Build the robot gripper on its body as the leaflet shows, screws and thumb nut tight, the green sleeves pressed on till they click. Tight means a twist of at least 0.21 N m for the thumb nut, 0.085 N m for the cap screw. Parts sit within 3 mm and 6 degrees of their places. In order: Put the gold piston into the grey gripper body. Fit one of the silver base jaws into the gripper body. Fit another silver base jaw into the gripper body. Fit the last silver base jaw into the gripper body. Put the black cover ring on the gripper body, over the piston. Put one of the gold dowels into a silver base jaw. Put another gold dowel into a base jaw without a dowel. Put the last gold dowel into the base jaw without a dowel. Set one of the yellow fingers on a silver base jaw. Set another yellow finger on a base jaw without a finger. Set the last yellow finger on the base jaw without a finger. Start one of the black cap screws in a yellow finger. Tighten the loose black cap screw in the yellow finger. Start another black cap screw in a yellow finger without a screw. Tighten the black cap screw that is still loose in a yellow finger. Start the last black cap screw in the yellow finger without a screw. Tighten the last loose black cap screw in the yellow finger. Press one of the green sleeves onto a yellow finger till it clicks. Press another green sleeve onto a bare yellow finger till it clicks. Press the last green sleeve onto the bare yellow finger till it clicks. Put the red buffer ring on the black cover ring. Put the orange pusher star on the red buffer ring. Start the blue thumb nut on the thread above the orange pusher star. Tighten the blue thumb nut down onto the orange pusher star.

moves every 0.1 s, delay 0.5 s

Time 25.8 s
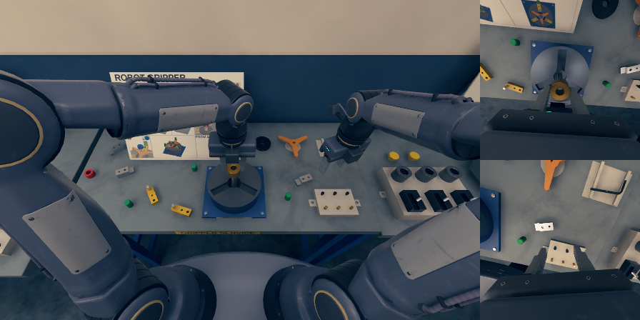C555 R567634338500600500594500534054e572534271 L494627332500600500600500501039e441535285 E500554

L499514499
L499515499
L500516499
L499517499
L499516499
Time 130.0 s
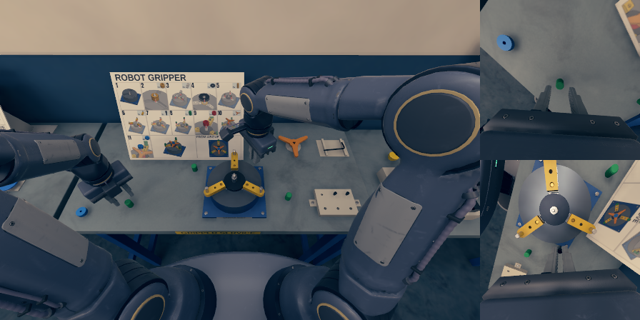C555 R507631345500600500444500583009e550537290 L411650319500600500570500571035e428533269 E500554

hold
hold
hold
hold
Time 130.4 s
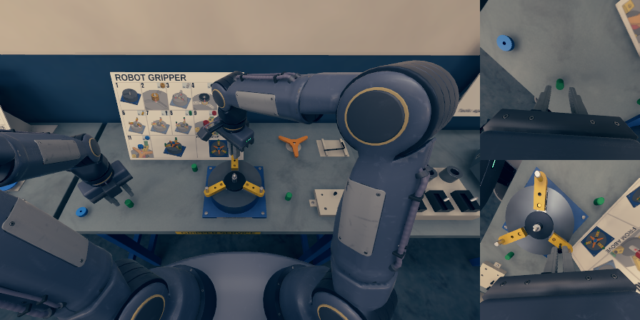C555 R494633349500600500429500571009e542540296 L411650319500600500570500571035e428533269 E500554

hold
R502499499
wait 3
R501500499
Re507503507
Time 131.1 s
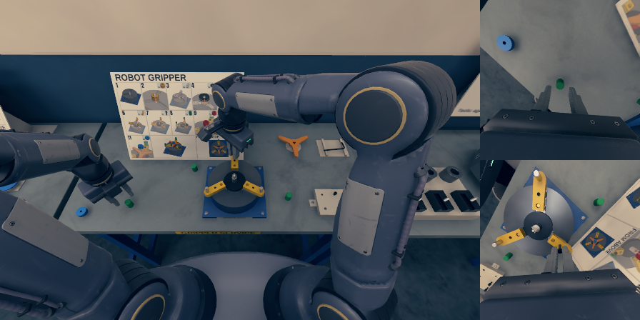C555 R494633349500600500429500571009e542540296 L411650319500600500570500571035e428533269 E500554

Re515507513
Re519509515
Re519510515
Re518511516
Re518512516
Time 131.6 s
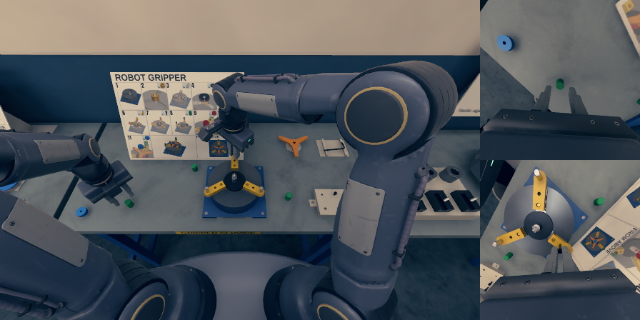C555 R495633349500600500429500571009e542540296 L411650319500600500570500571035e428533269 E500554

Re518514517
Re517515517
Re517517517
Re516519518
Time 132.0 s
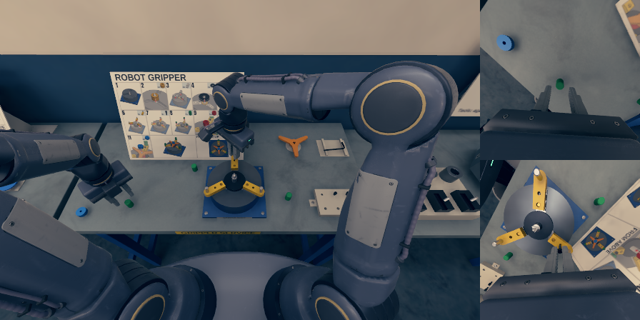C555 R495633349500600500429500571009e549543302 L411650319500600500570500571035e428533269 E500554

Re515521518
Re514523519
Re514525519
Re511523517
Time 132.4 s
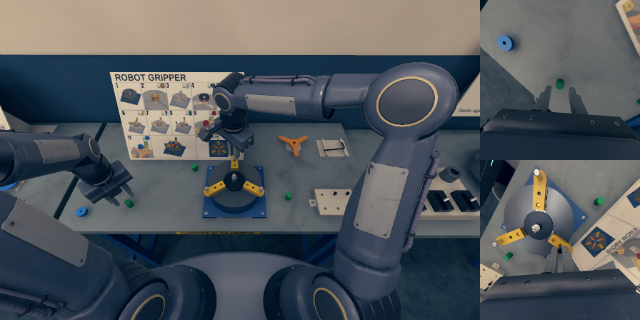C555 R495633349500600500429500571009e557549309 L411650319500600500570500571035e428533269 E500554

hold
hold
hold
hold
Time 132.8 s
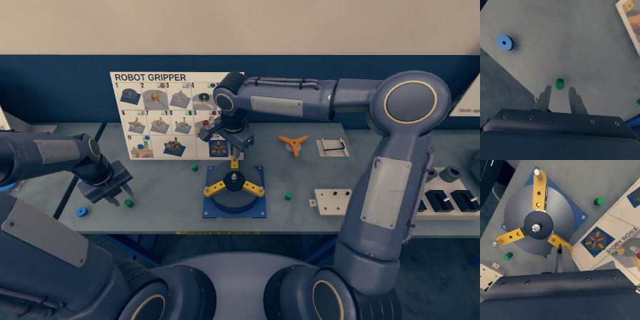C555 R494633349500600500429500571009e564558316 L411650319500600500570500571035e428533269 E500554

R501502500
R501504500
R501504499
R500502499
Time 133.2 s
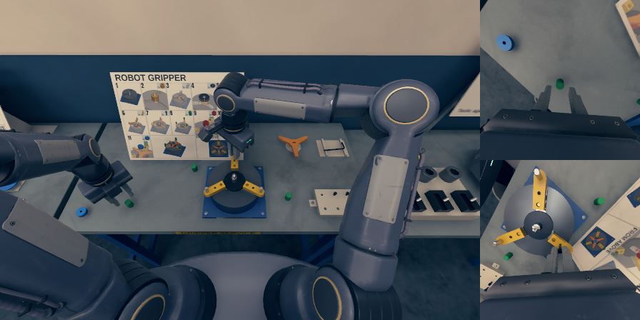C555 R495633349500600500429500571009e567563320 L411650319500600500570500571035e428533269 E500554

R500502499
R501502499
R501503499
R501504499
R501504499
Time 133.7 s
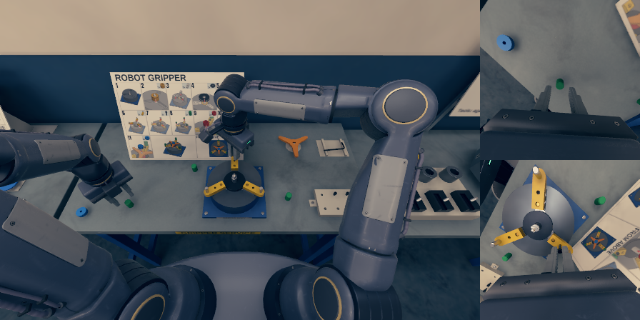C555 R495635349500600500429500571009e567564320 L411650319500600500570500571035e428533269 E500554

R501504499
R500505499
R500504499
hold
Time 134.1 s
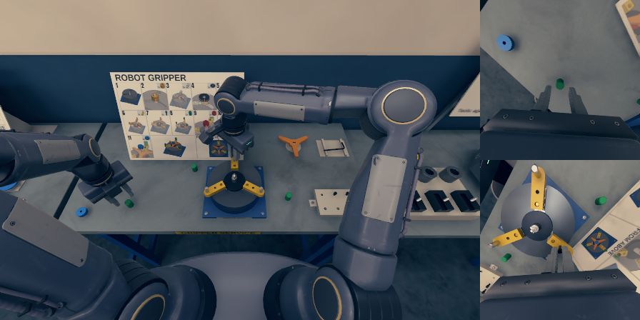C555 R495636349500600500429500571009e567564321 L410650319500600500570500571035e428533269 E500554

hold
R501500499500522500500e498498499
R501500499500545500500
R500500499500555500500
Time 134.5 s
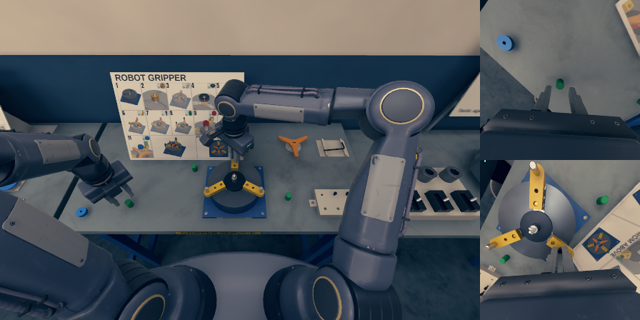C555 R495638349500600500429500571009e567565321 L410650319500600500570500571035e428533269 E500554

R500500499500556500500e493488492
R500500499500556500500
R501499499500556500500
R501500499500556500500e492489492
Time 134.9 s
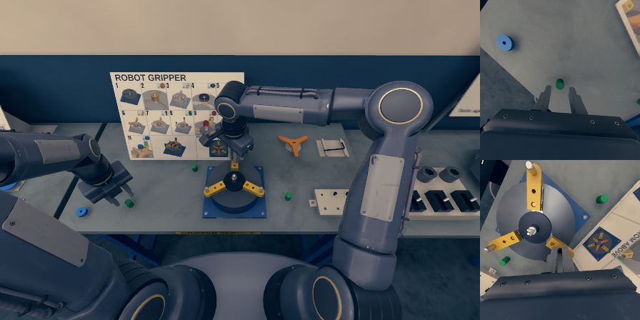C555 R495639349500600500437500578009e566565321 L410650319500600500570500571035e428533269 E500554

R501500499500554500500
R501499499500554500500
R501499499500555500500
R501499499500556500500e491491492
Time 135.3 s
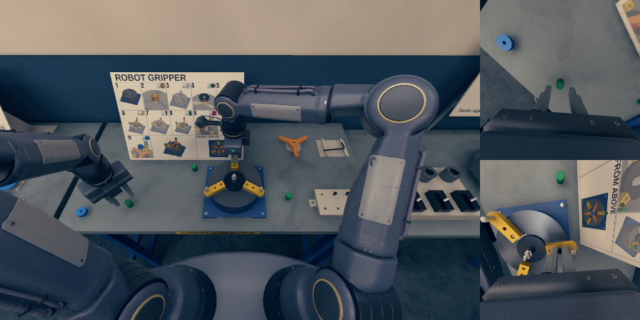C555 R494639349500600500514500599009e563559318 L410650319500600500570500571035e428533269 E500554

R501499499500555500500
R501499499500554500500
R501499499500554500500
R501499499500555500500e490493492
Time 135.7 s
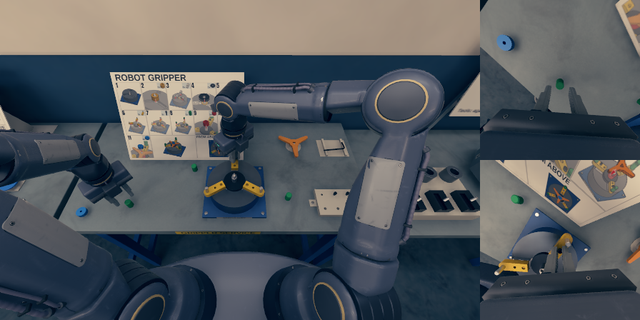C555 R495639349500600500581500559009e560554314 L411650319500600500570500571035e428533269 E500554

R501499499500554500500
R501499499500556500500
R501499499500555499500
R501499499500556499500e489494492
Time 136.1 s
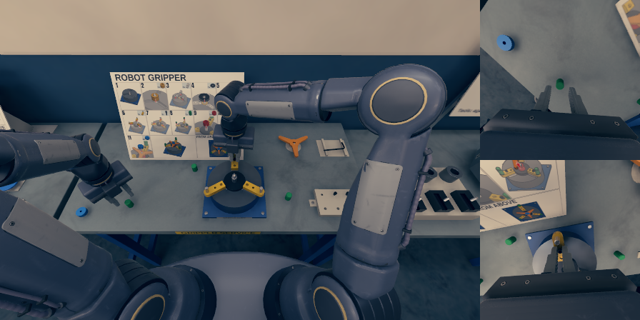C555 R495639349500600500598500481009e555550310 L411650319500600500570500571035e428533269 E500554

R501499499501551500510
R501499499501533500504
R501499499500509500500
R501499499500479500500
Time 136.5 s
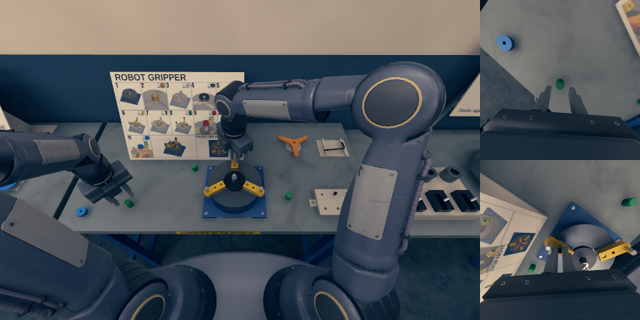C555 R495639349500600500554500416009e551546306 L411650319500600500570500571035e428533269 E500554

R500499499500456500500
R500499499500445500500e513508511
R500499499500443500500
R501499499500444500500
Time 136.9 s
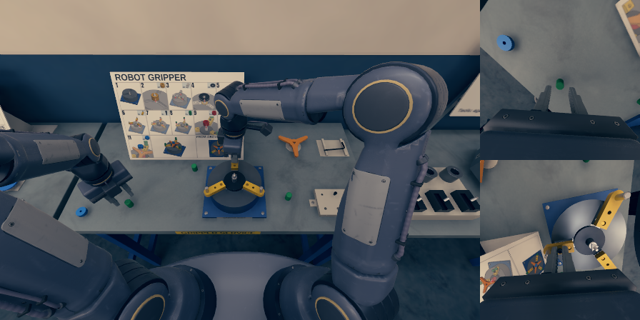C555 R495639349500600500488500401009e547544302 L411650319500600500570500571035e428533269 E500554

R501500499500444500500
R501500499500444500500
R501500499500444500500e512511511
R501499499500444500500
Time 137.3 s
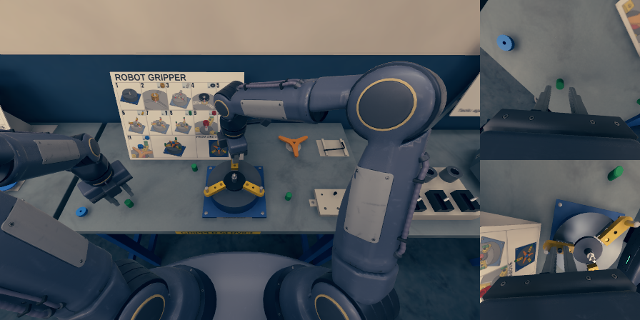C555 R495639349500600500538500408013e550546305 L411650319500600500570500571035e428533269 E500554

R501499499500443500500
R500499499500443500500
R500500499500444500500e510512512
R501500499500444500500
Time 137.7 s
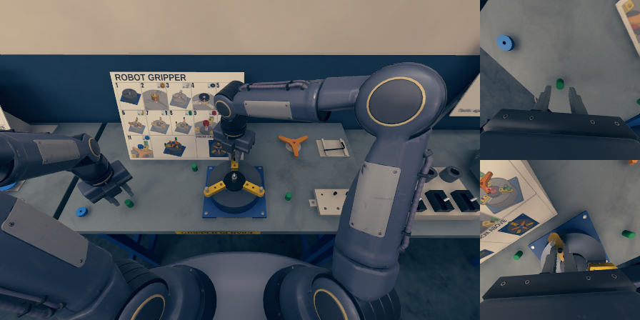C555 R495639349500600500594500466013e555549309 L411650319500600500570500571035e428533269 E500554

R501500499500443500500
R501499499500444500500
R500499499500444500500e508515510
R500500499500444500500
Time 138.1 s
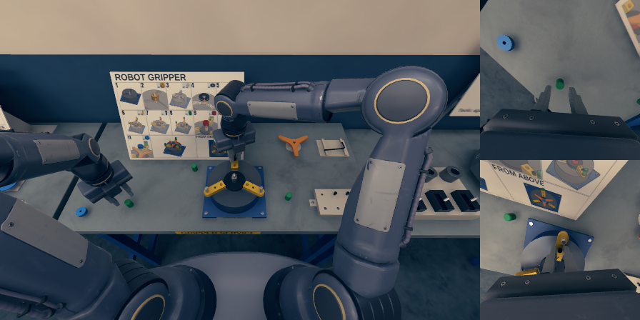C555 R495638349500600500589500546013e559553313 L410649319500600500570500571035e428533269 E500554

R501500499500445500500
R501499499501444500500e507514509
R501499499501444500500
R500500499500444500500
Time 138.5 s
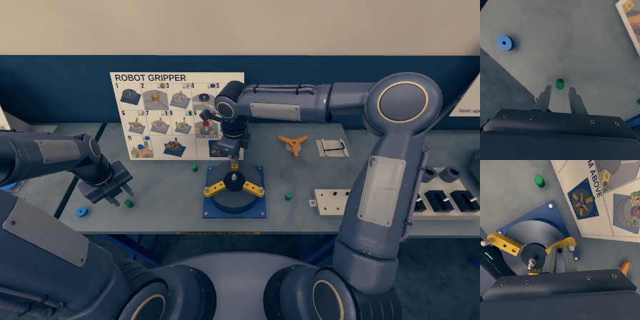C555 R495639349500600500526500597013e563558317 L411650319500600500570500571035e428533269 E500554

R500500499500443500500
R501499499500444500500e505516509
R501499499500443500500
R500500499500444500500
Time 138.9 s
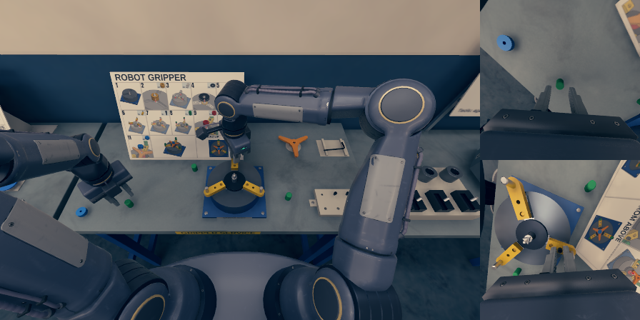C555 R495639349500600500446500584013e566564321 L411650319500600500570500571035e428533269 E500554

R500500499500444500500e503516508
R500500499500443500500
R501500499500448500500
R501500499500466500500
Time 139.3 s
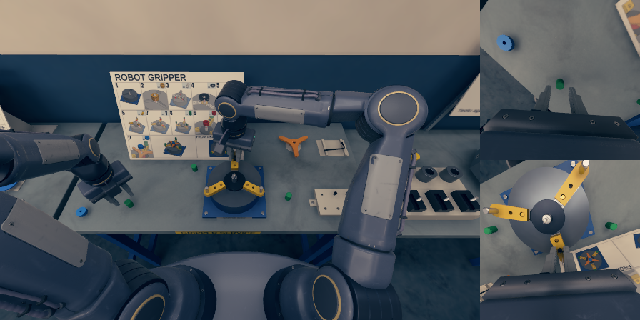C555 R495639349500600500401500517013e568570324 L411650319500600500570500571035e428533269 E500554

R501499499500487500500
hold
R500499499500500500487
hold
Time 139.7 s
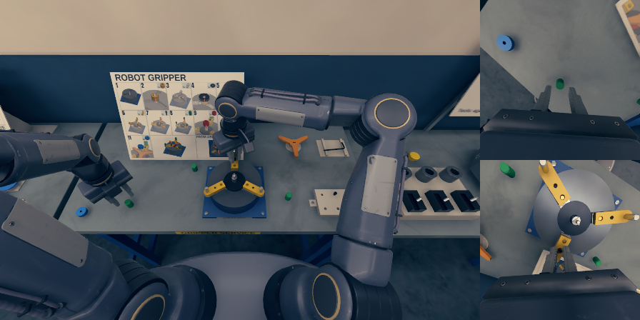C555 R495639349500600500420500440013e570577327 L411650319500600500570500571035e428533269 E500554

hold
hold
hold
hold
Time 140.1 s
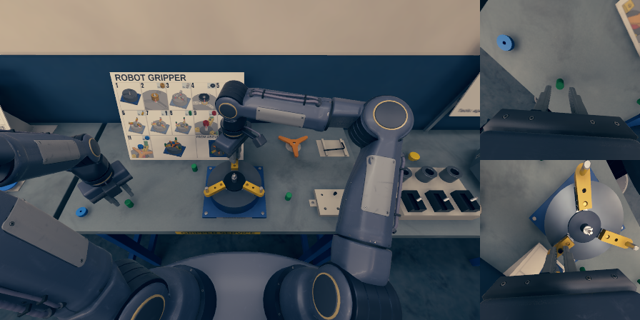C555 R495639349500600500442500418013e570578328 L411650319500600500570500571035e428533269 E500554

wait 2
R501500499501523500500e500498499
R501500499501546500500
R501500499500556500500
R501500499500557500500e497487494
R501500499500557500500
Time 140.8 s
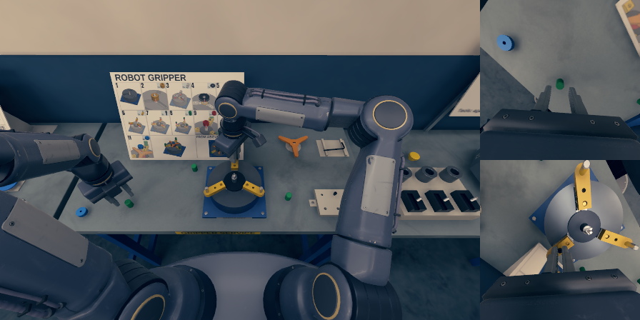C555 R495639349500600500442500418008e570578328 L411650319500600500570500571035e428533269 E500554

R501500499500557500500
R501500499500557500500e495487493
R501500499500556500500
R501500499500556500500
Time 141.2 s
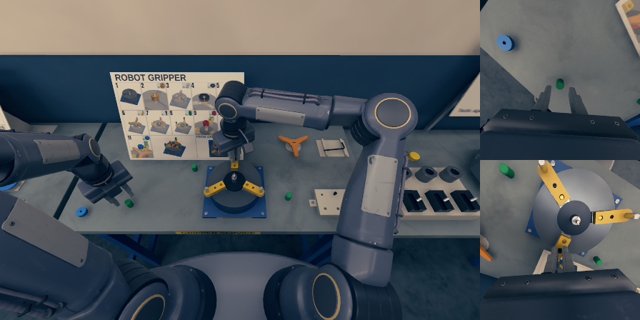C555 R495639349500600500409500458008e569575327 L411650319500600500570500571035e428533269 E500554

R501500499500556500500e494487493
R501500499500556500500
R501500499500556500500
R501500499500556499500e492488492
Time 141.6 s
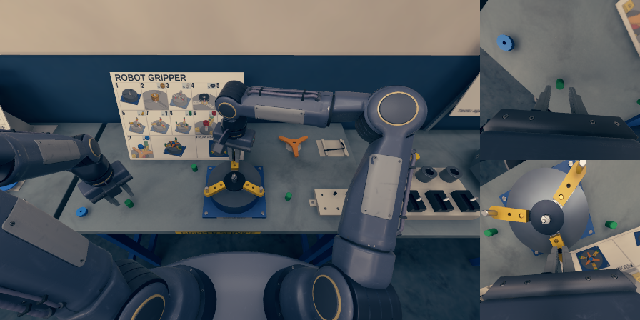C555 R495639349500600500408500540008e568569324 L411650319500600500570500571035e428533269 E500554

R501500499500556499500
R501500499500556500500
R501500499500556500500
R501500499500557500500e492490492
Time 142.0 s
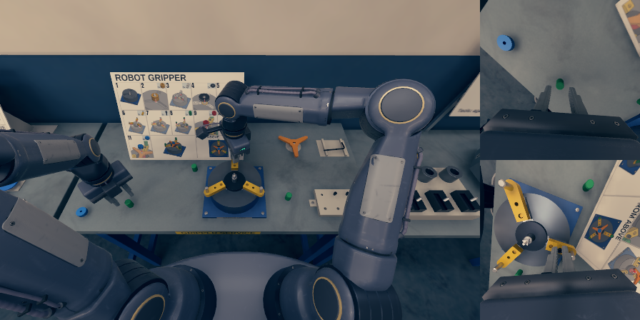C555 R495639349499600500468500595008e566563320 L411650319500600500570500571035e428533269 E500554

R501500499500556500500
R501500499500556500500
R501500499500556500500
R501500499501557500500e491492492
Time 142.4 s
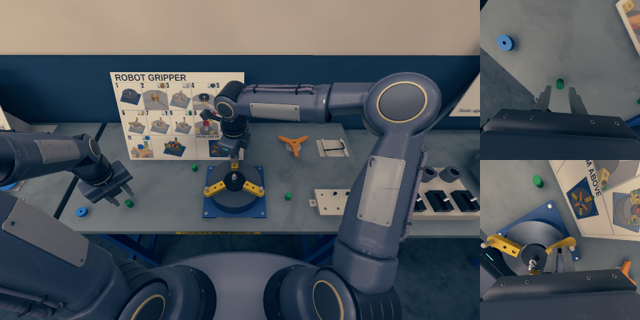C555 R495639349500600500547500588008e562557316 L411650319500600500570500571035e428533269 E500554

R501500499501556500500
R501500499500557500500
R501500499500556500500
R501500499500555500500
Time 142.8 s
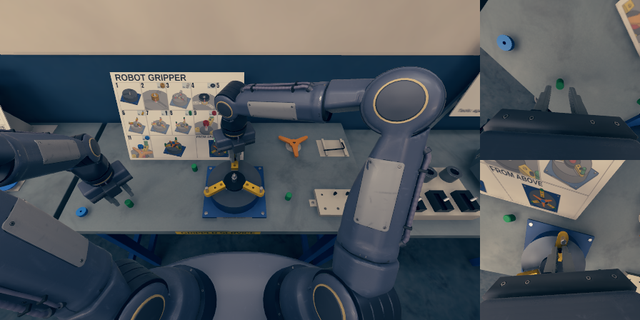C555 R495639349500600500597500525008e558552312 L411650319500600500570500571035e428533269 E500554

R501500499500555500500
R501500499500556500500e490494493
R501500499500552500510
R501500499500534500505
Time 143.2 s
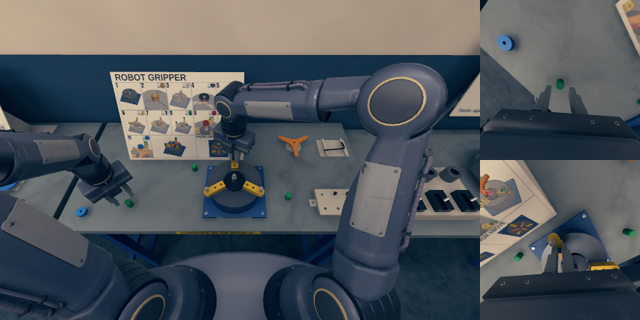C555 R495639349500600500583500444008e554548308 L411650319500600500570500571035e428533269 E500554

hold
hold
hold
hold
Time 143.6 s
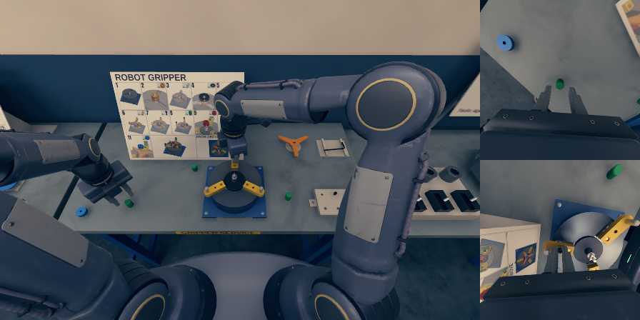C555 R495639349500600500516500401008e549545304 L411650319500600500570500571035e428533269 E500554

R500499499500496500500
R500499499500477500500
R501499499500456500500
R501499499500446500500
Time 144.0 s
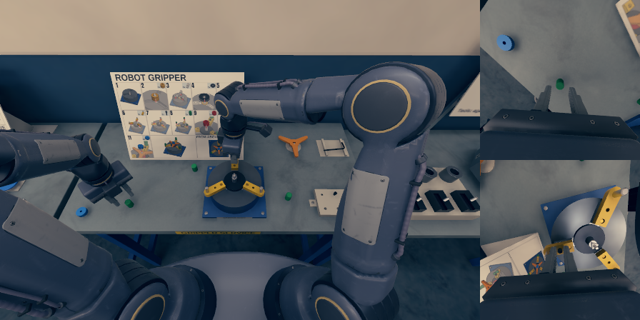C555 R495639349500600500486500401018e547544303 L411650319500600500570500571035e428533269 E500554

R501499499500443500500e514509510
R501499499500443500500
R501499499500445500500
R500499499500444500500
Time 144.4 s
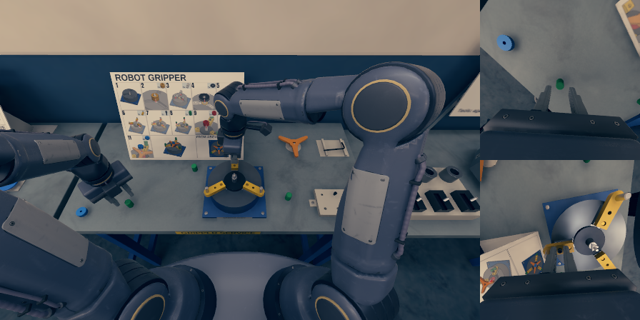C555 R495639349500600500500500400013e548545304 L411650319500600500570500571035e428533269 E500554

R501500499500444500500e512510511
R501500500500444500500
R501500499500444500500
R500499499500444500500
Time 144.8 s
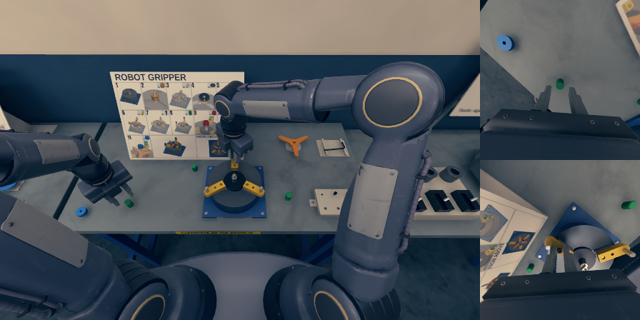C555 R495639349500600500573500431013e553548307 L411649319500600500570500571035e428533269 E500554

R500499499500443500500e510513511
R501499499500443500500
R501500499500444500500
R501500499500444500500
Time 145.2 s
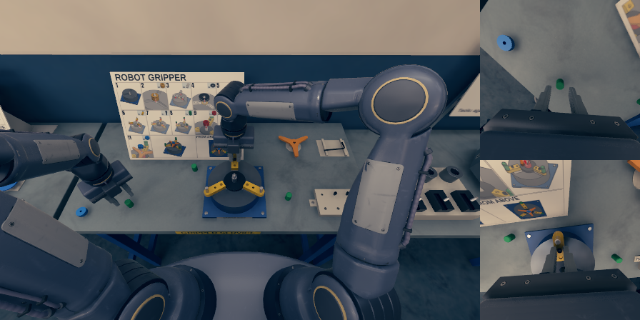C555 R495639349500600500600500507013e557552311 L410650319500600500570500571035e428533269 E500554

R500500499500443500500e508515511
R500499499500443500500
R501499499500444500500
R501499499500444500500e506515510
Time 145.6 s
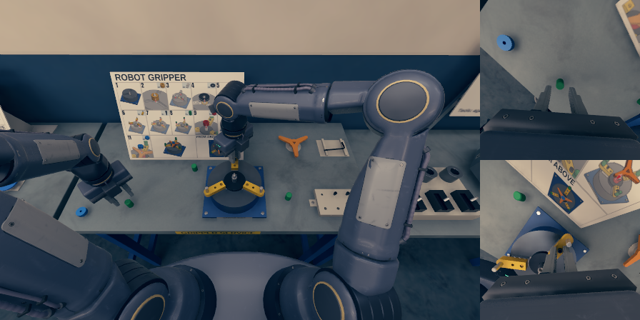C555 R495639349500600500563500578013e561556315 L411650319500600500570500571035e428533269 E500554

R501500499500444500500
R500500499500444500500
R500500499501443500500e505515509
R501499499501443500500
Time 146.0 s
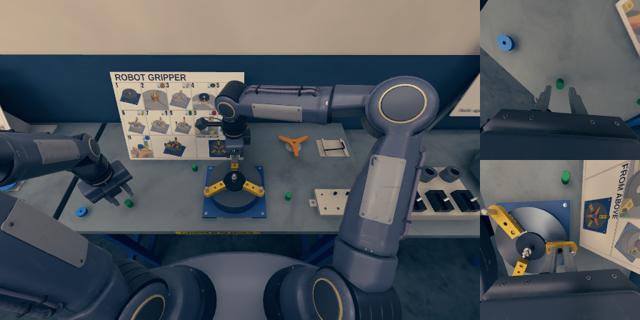C555 R495639349500600500485500599013e565562319 L410650319500600500570500571035e428533269 E500554

R501500499500444500500
R500500499500444500500e503516508
R500500499500443500500
R501500499500444500500
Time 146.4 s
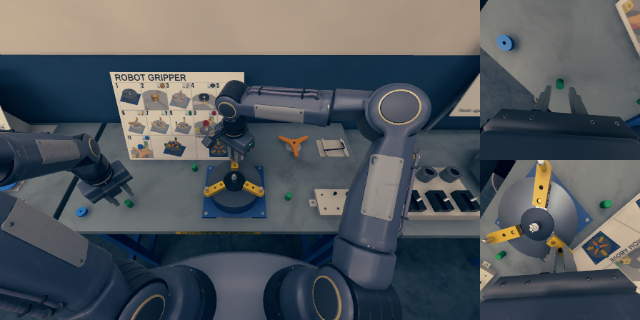C555 R495639349500600500417500556013e567567323 L410650319500600500570500571035e428533269 E500554

R501499499500448500500e502514506
R500500499500466500500
R500500499500488500500
hold
